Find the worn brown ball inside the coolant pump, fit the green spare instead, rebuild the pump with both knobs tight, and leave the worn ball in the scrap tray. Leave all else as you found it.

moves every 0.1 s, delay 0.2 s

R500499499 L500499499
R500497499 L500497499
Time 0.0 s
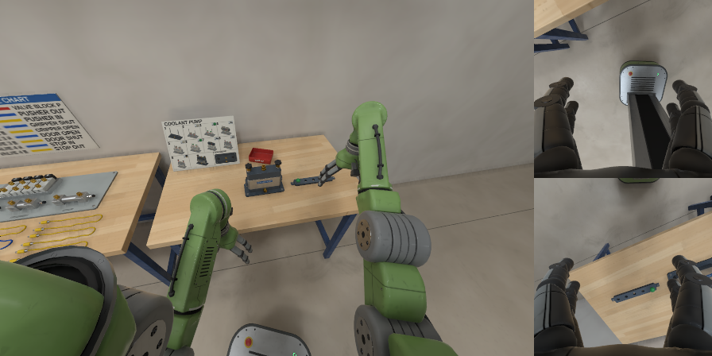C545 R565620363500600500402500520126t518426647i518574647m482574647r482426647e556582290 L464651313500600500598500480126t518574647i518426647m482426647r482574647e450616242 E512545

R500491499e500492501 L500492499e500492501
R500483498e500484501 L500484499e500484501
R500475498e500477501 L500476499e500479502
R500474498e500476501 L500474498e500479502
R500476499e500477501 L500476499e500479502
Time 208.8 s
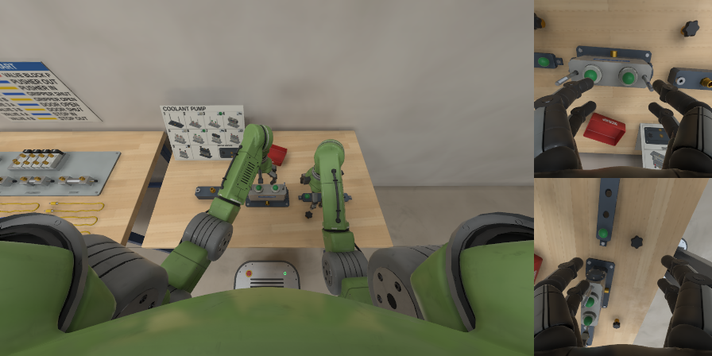C560 R542665329501600500523499403104t518439648i518559648m482559648r482441648e546625255 L490666344500600500400500501077t518546646i518453646m482453646r482547647e460616274 E500560

R479495512501504501500t500500499i500501498m500501498r500499498 L495499498500529500500
R479497512500505500500t500502500i500497499m500497499r500503499 L494499498501530500500
R479499512500505500500t500500499i500502499m500502499r500498499 L494499499501530500500
R478500511501505500500t500502500i500498500m500498500r500502500 L494500499500530500500
R477502509501505501500t500510500i500487500m500487500r500513500 L494501499500529500500
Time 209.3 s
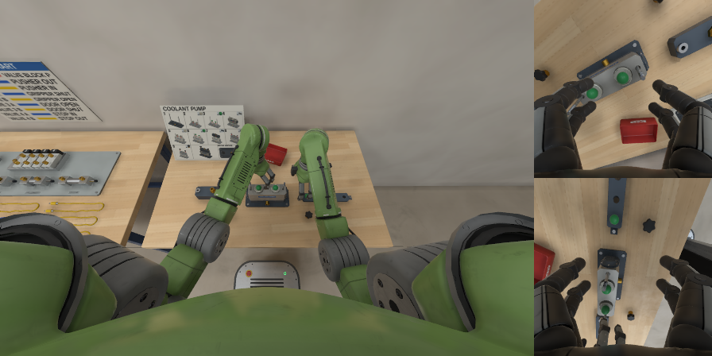C560 R531663336501600499514499401096t518443647i518556647m482556647r482444647e543620263 L487665344500600500415500553077t518546646i518453646m482453646r482547647e459613273 E500560

R476503508500504501500t500502500i500500499m500500499r500500499 L494500499500529500500
R477504507500504500500t500500499i500501499m500501499r500499499 L494501499500530501500
R479505505501504500500t500498499i500503499m500503499r500497499 L495501499500530501500e499501500
R482505503501503501500t500503500i500498500m500498500r500502500 L496502498500528500500
R487505501500503501500t500508500i500486500m500486500r500514500 L497501499500524500500
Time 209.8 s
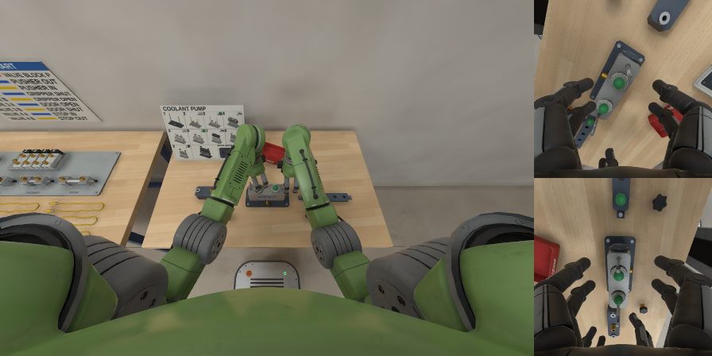C560 R519664342501600499505499400087t518448647i518552647m482552647r482449647e539618270 L484666344500600500456500590077t518546646i518453646m482453646r482547647e458611272 E500560

R490503500t500503500i500498500m500498500r500502500 L498501499500520500500e499503500
R493504499500502500500t500505500i500493500m500493500r500507500 L499502498500515500500
R495504500t500499500i500503500m500503500r500497500 L500503498500509500500
R498506500 L500505499
R500512499 L500512498
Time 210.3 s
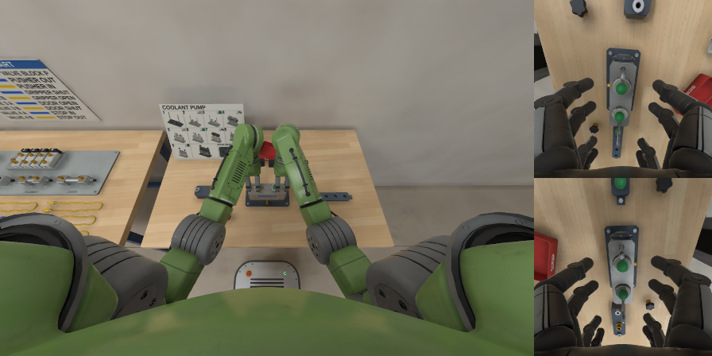C560 R512665343500600499500499400076t518454646i518545647m482545647r482455647e537618272 L483665343500600500497500600077t518546646i518453646m482453646r482547647e457611271 E500560

R500517499 L499518498
R501520499 L499521499
R502521498 L499522499
R502519498 L500519499
R501514499 L500514499
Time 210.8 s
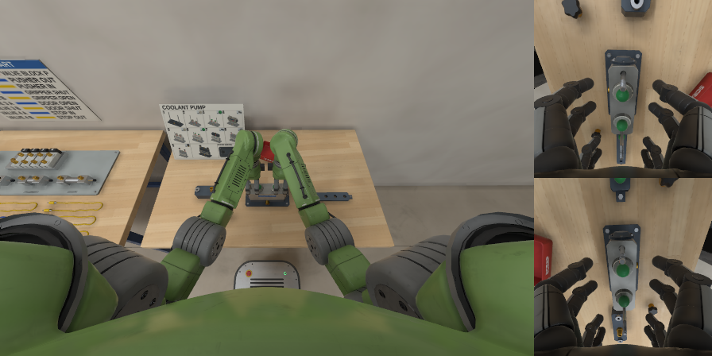C560 R512672343500600499500499400078t518453646i518547647m482547647r482453647e537621272 L483672343500600500500500600077t518546646i518453646m482453646r482547647e457614271 E500560

R500508500 L500507499
R500503499 L500503499
hold
hold
hold
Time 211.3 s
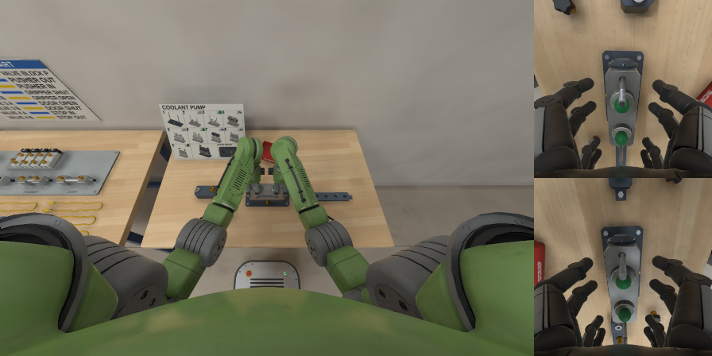C560 R512679343500600499500499400078t518453646i518547647m482547647r482453647e537624271 L482679343500600500500500600077t518546646i518453646m482453646r482547647e457617271 E500560

R500502499t500501500i500499500m500499500r500501500 L500501499i500501500m500501500
R500504500 L501504499t500499501
R500507500t500505500i500494500m500494500r500506500 L502507499m500502500r500499500
R501510499t500502500i500498500m500498500r500502500 L502510500t500498500i500502500m500502500r500498500
R501511498501500500500t500505500i500492500m500492500r500508500 L501511500t500496500i500507500m500507500r500494500
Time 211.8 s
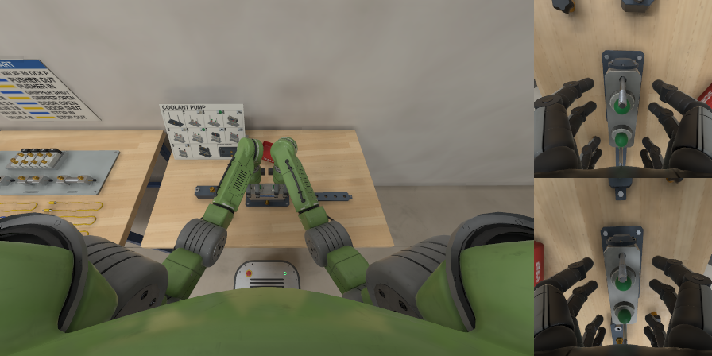C560 R512680343500600499500499400077t518453646i518546647m482546647r482454647e537624271 L483680343500600500500500600076t518546647i518454646m482453646r482547647e457617271 E500560

R500511498t500501500i500501500m500501500r500499500 L501511499t500499500i500502500m500502500r500498500
R500512499i500501500m500501500r500499500 L501512498t500496500i500506500m500506500r500494500
R500512500i500502500m500502500r500498500 L501511499t500499500i500499500m500499500r500500499
R500508500 L500508500t501500500m500499500r500501500
R500505499 L500505500t500501500r500502500
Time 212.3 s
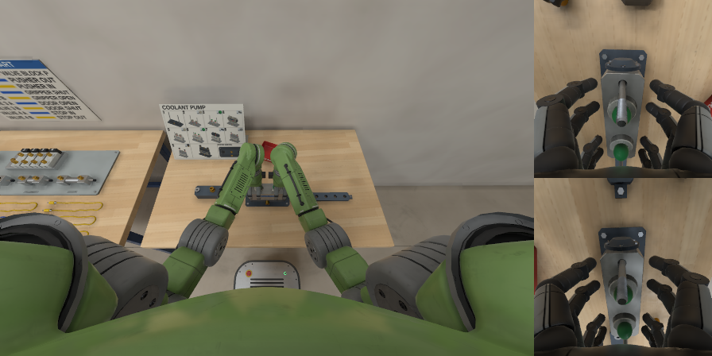C560 R512687343500600499500499400070t518457647i518543647m482543647r482457647e538626271 L484687343500600500500500600067t518542647i518459646m482459646r482541647e458619271 E500560

R500502499 Lt500501500
L500500499
hold
R500500499
Rt500503500i500497500m500497500r500503500 Lt500497500i500503500m500503500r500497500
R500500499t500504500i500494500m500494500r500506500 L500500499t500496500i500506500m500506500r500494500
R500500499t500514498i500480497m500480497r500520497 L500500498t500487498i500519497m500519497r500481497
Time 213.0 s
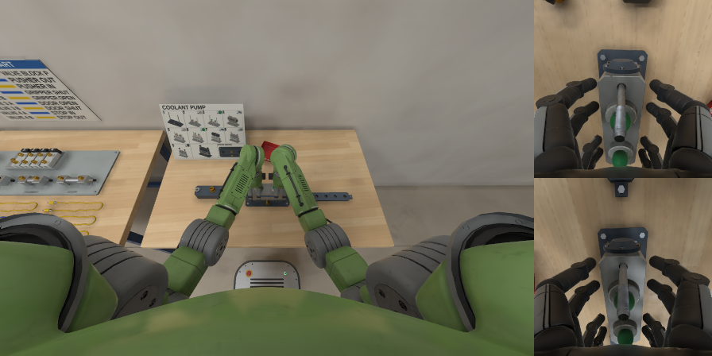C560 R512689344500600500500500400070t518457647i518543647m482543647r482457647e538627271 L484689344500600500500500600069t518543647i518457646m482457646r482543647e458621271 E500560

Rt500503500i500495500m500495500r500505500 L500500498501500499500t500497500i500504500m500504500r500496500
Rt500497500i500504500m500504500r500496500 Lt500502500i500496500m500496500r500504500
Rt500494501i500507501m500507501r500493501 Lt500506501i500493501m500493501r500507501
Rt500497500i500505500m500505500 Lt500503500
Rt500505500i500495500m500495500r500505500 Lt500495500i500505500m500505500r500495500
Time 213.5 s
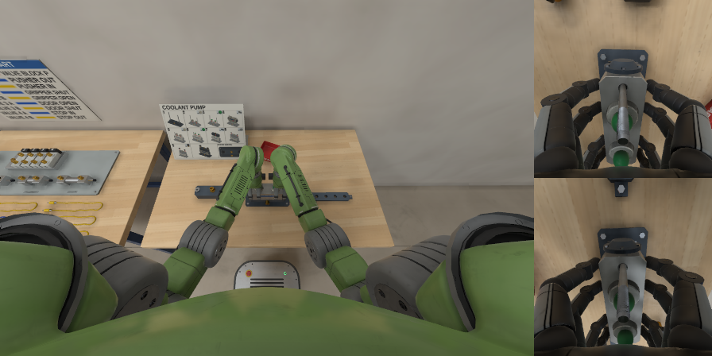C560 R512689344500600500500500400056t518463646i518536646m482536646r482465646e538627271 L484689343501600501500499600057t518537646i518464646m482464646r482536646e457621271 E500560

Rt500505500i500495500m500495500r500505500 Lt500495500i500505500m500505500r500495500
Rt500505500i500495500m500495500r500505500 Lt500495500i500505500m500505500r500495500
Rt500505500i500495500m500499500r500505500 Lt500495500i500501500m500501500r500495500
Rt500505500i500500499r500505500 Lt500495500r500495500
Rt500507499i500490498m500489498r500510498 Lt500499500i500502500m500502500r500498500
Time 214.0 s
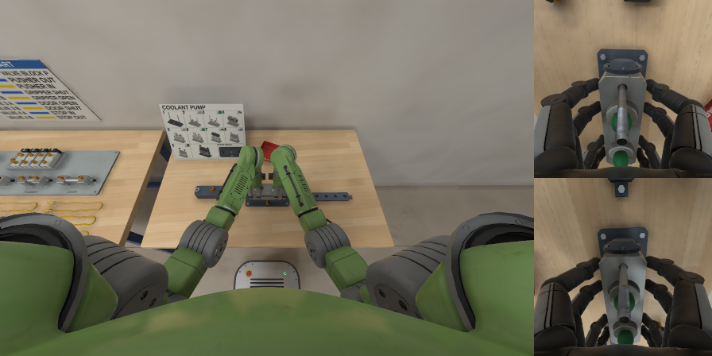C560 R512689343500600500500500400055t518465647i518536647m482536647r482465647e538627271 L484689343501600501500499600055t518535647i518464647m482464647r482535647e457621271 E500560

Rt500520494i500469490m500468490r500530490 Lt500486497i500523495m500523495r500480495
Rt500532487i500452479m500452479r500545479 L499499498t500473491i500541485m500541485r500462485
Rt500536485i500449475m500449475r500549475 Lt500463484i500552475m500552475r500450475
Rt500532486i500454477m500453477r500546477 Li500547477m500547477r500454476
Ri500455478m500455478 Li500545478m500545478
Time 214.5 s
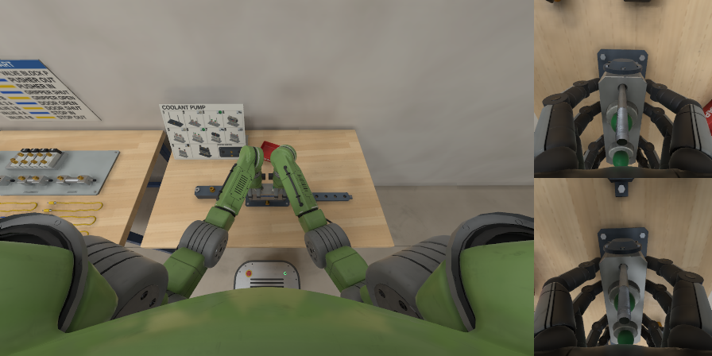C560 R512689343500600500500500400044t518470646i518530645m482531646r482471646e538627270 L484689343501600501500499600045t518530646i518469646m482469646r482530646e457621270 E500560

Rr500545477 Lt500468486
Lr500455477
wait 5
R499498499
hold
hold
hold
R499497499 L500498498
R499496499 L500497498
R499494499 L500495498
R499492499 L500494498
R499491499 L499493497
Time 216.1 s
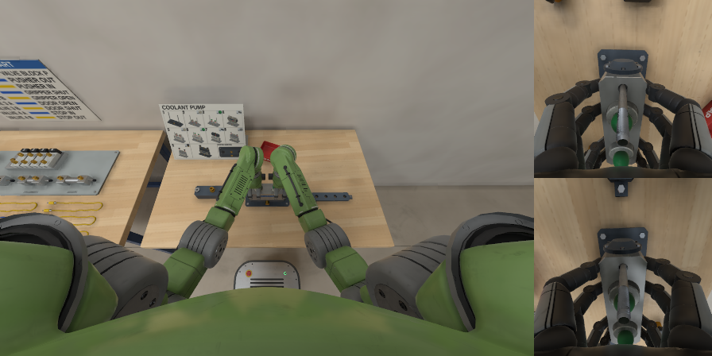C560 R512689343500600499500499400042t518471645i518530645m482530645r482471645e538627270 L483689343501600501500499600043t518529646i518470646m482470646r482529646e457621270 E500560

R499492499 L499493498
R499493499 L499494498
R499494499 L499495498
R499495499 L499495498
R499495499
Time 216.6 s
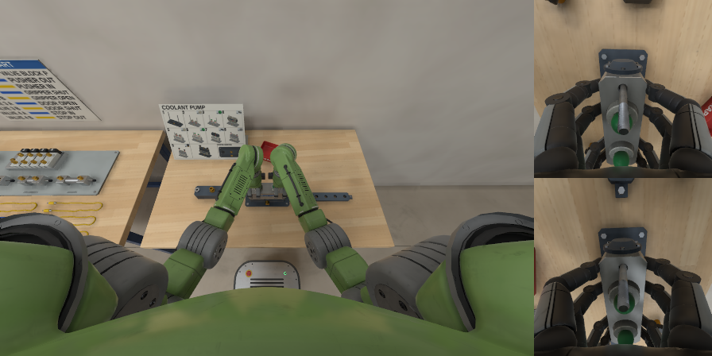C560 R512687343500600500500500400042t518471645i518530645m482530645r482471645e537627270 L483687343501600501500499600043t518529646i518470646m482470646r482529646e457620269 E500560

hold
hold
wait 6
R499495499 L499496498
R499493499 L499494498
R499490499 L499491498
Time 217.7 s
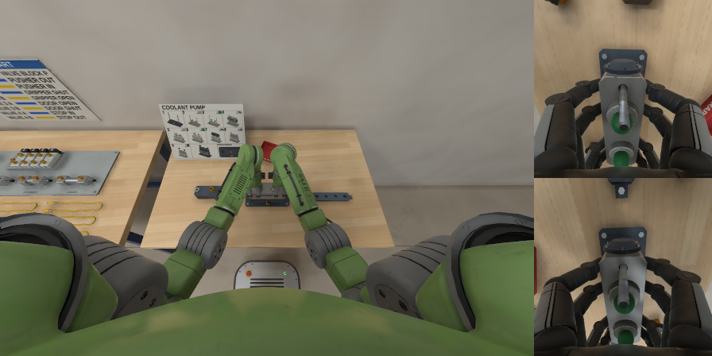C560 R512687343500600500500500400042t518471645i518530645m482530645r482471645e537627270 L483687343501600501500499600043t518529646i518470646m482470646r482529646e457620269 E500560

R499487499 L499488498
R499485499 L499486498
R499484498 L499485498
R499483498 L499484498
R499484498 L499484498
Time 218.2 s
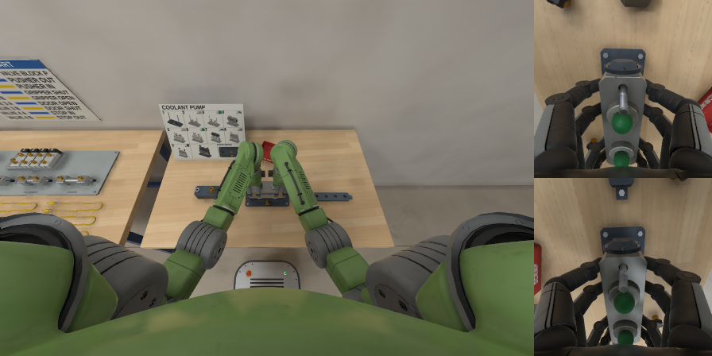C560 R512682343500600500500500400042t518471645i518530645m482530645r482471645e537625270 L483682343501600501499499600043t518529646i518470646m482470646r482529646e457619269 E500560

R498484499 L499483498
R499483499 L499483498
R499483498 L499482498
R499484498 L499483499
R500485498500500500500 L499485499
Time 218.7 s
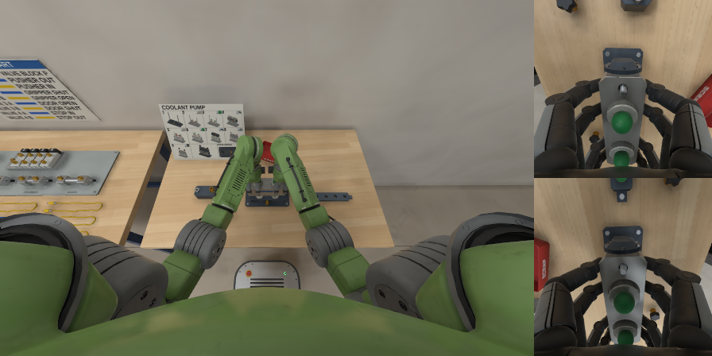C560 R512675343500600500500500400042t518471645i518530645m482530645r482471645e537623270 L483675343501600501499499600043t518529646i518470646m482470646r482529646e457616269 E500560

R500485498 L499486499
R500487498 L500489499
R500491498 L500493499
R500494499 L499495499
hold
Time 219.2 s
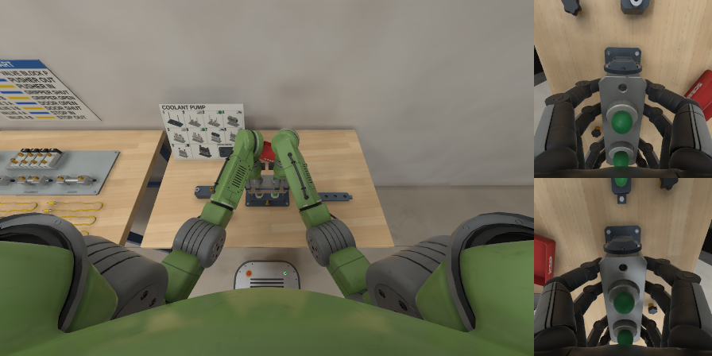C560 R512669343500600500500500400042t518471645i518530645m482530645r482471646e537620271 L484669343501600501500499600043t518529646i518470646m482470646r482529646e457614270 E500560

L500498499500499501500
hold
hold
R499494498 L499495498
R499492498 L499492498
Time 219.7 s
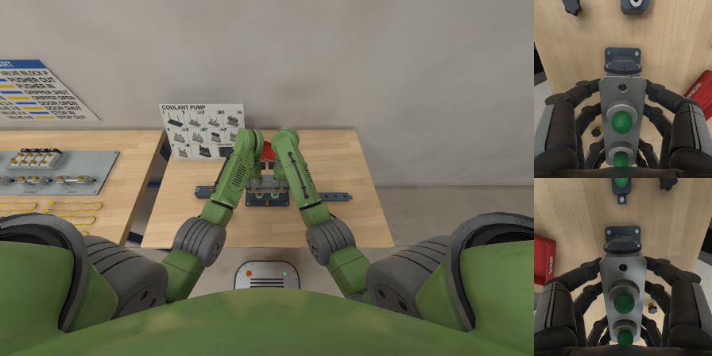C560 R512669343500600500500500400042t518471645i518530645m482530645r482471646e537620271 L484669343500600501499499600043t518529646i518470646m482470646r482529645e457614270 E500560

R499488498 L499488499
R500485498 L499485499
R500482499 L499480499500500500500
R500481498 L498480498
R500480498 L499481498
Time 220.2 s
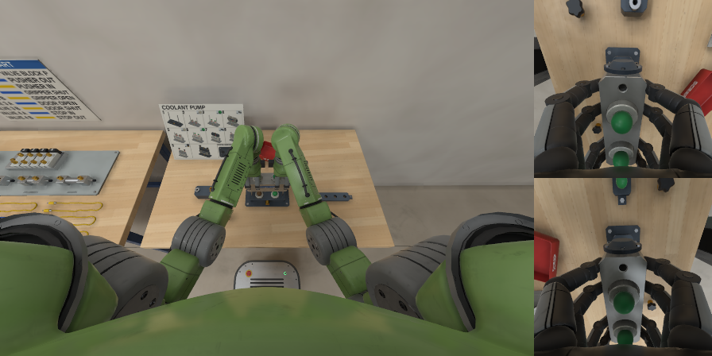C560 R512665343500600500500500400042t518471645i518530645m482530645r482471645e537618271 L483665343500600501500499600043t518529646i518470646m482470646r482529646e457612270 E500560

R500480498 L499481498
R499481499 L499482498e501497504
R499483499 L500484499
R500487498 L500487499
R500489498500500501500 L500489498
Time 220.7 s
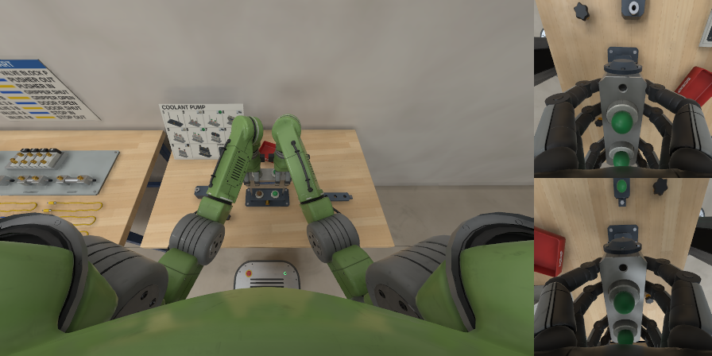C560 R512655343500600500500500400042t518471645i518530645m482530645r482471645e537613272 L483656343501600501499499600043t518529646i518470646m482470646r482529646e457608271 E500560

R499491497 L500492496e501502502
R499492496 L500492495
R500492493 L501492493
R500491490 L502492491
R500492486 L501493487e499505494
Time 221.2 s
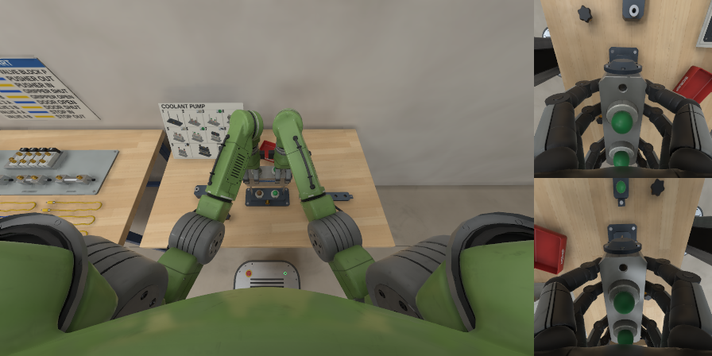C560 R512651342500600500501500400042t518471645i518530645m482530645r482471645e537610272 L483651342500600501499499600043t518529646i518470646m482470646r482529646e458607271 E500560

R499493483 L500494483
R499496480 L500497480
R499498478 L501499479
R500501476 L500502476e496509484
R500504475 L500505474
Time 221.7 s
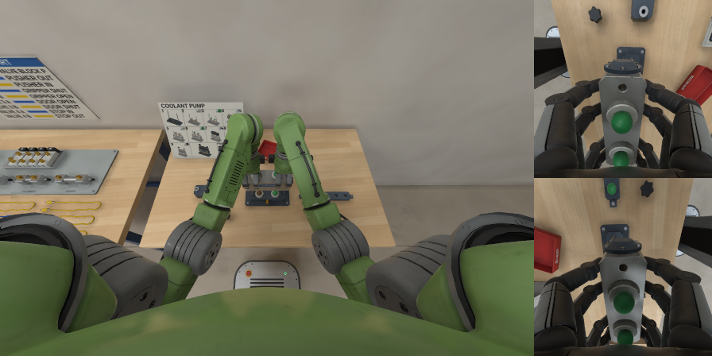C560 R512648335500600500500500400042t518471645i518530645m482530645r482471645e538608266 L483648334501600501500499600043t518529646i518470646m482470646r482529646e456608266 E500560

R500507475 L500509474
R500509476 L500512476
R500513478 L500515478
R500514481 L500516480
R500515483 L500518483
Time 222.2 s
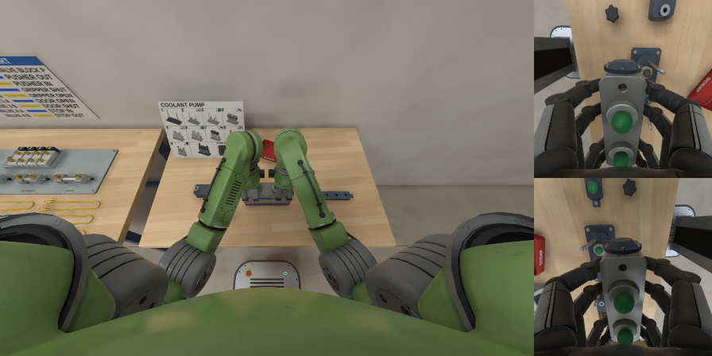C560 R512651323500600500500500400042t518471645i518530645m482530646r482471646e542610256 L483652322501600501499499600043t518529646i518470646m482470646r482529645e453612256 E500560

R500518484m500454476 L500520485
R500519486 L501520487
R500519488 L501520488
R500520489 L500521489e495509490
R500522490e505509490 L500522489
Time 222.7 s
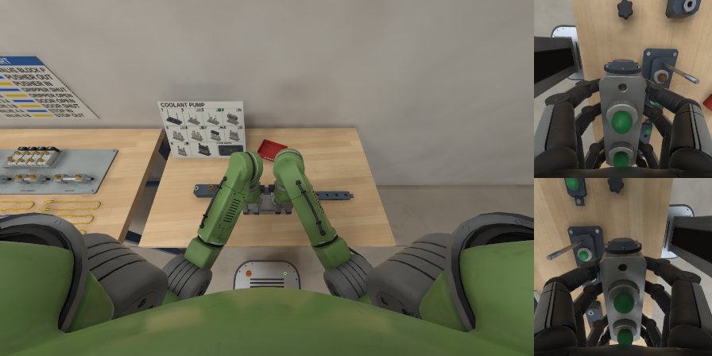C560 R512662315500600500500500400042t518471645i518530645m482530645r482471646e545616248 L483663315501600501500499600043t518529646i518470646m482470646r482529645e450619249 E500560

R500522491 L499522491
R500521492 L499521493e497507494
R500522494 L500521495
R501523495 L501522495
R501520496 L500521497
